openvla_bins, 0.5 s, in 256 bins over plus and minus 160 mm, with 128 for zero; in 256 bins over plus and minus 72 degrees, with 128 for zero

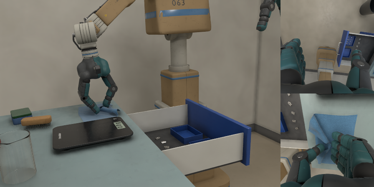R -155 35 955, 15 95 28, -93 23 -28, 21, tips 0 -22 180, 43 25 184, 14 25 184, -14 25 184, -43 25 184. L 481 -245 839, 10 97 22, -89 18 -42, 156, tips 0 97 180, 43 -93 183, 14 -93 183, -14 -93 183, -43 -93 183. Camera 1144, -6 -97 -25

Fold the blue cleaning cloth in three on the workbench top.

120 123 124 119 123 152 75 128 128 128 128 131 128 128 132 127 128 132 127 128 131 128 128 128 128 128 128 128 255 128 128 128 128 128 128 128 128 128 128 128 128 128 128 128
